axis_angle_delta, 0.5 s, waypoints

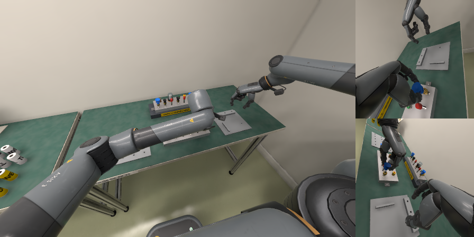R 541 -456 140, 2 3 -100, 67 74 4, 29, tips 17 15 123, 26 77 125, 6 44 75, -13 40 67. L 501 -255 100, 2 -3 -100, -75 67 -3, 12, tips 16 -26 124, 25 -64 125, 6 -45 63, -14 -43 56. Base. Head -14 45. Camera 129 -20 536, 69 -17 -71, -24 -97 0

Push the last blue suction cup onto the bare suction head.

right position: 0.0 0.0 0.0; gripper: 2.9; thumb: 0.0 0.0 0.0; index: 0.0 0.0 0.0; middle: 0.0 0.0 -0.1; ring: 0.0 0.0 0.0
left position: 0.3 -0.6 -1.0; gripper: 0.0; thumb: 0.2 -0.7 -0.1; index: -0.1 0.8 -0.2; middle: 0.0 0.0 0.0; ring: 0.0 0.0 0.0
base: 0.0 0.0 0.0
